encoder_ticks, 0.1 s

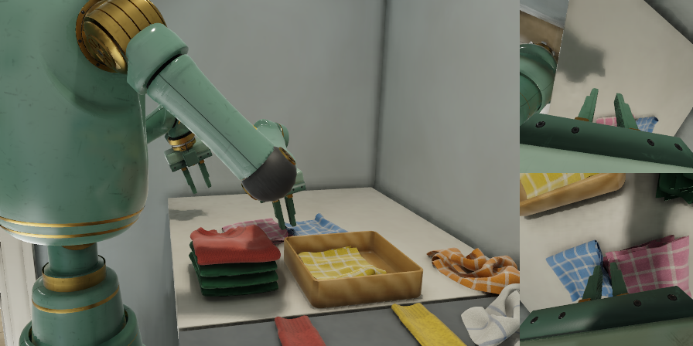R joints 40 31 -59 103 70 -114 24, 446 -166 845, 21 -8 -97, -91 35 -23, 16. L joints 14 13 -43 126 54 -137 -11, 360 92 892, 35 -2 -94, 89 -30 34, 30. Torso joints 380. Base. Camera -233 -977 1222, 58 78 -24, 81 -59 1
2504,2395,1382,3222,2843,750,2326,16,2204,2200,1563,3480,2662,489,1928,30,380,0,0,2048

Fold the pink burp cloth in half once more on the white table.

2515,2400,1392,3230,2890,727,2335,16,2204,2200,1563,3480,2662,488,1928,30,380,0,0,2048
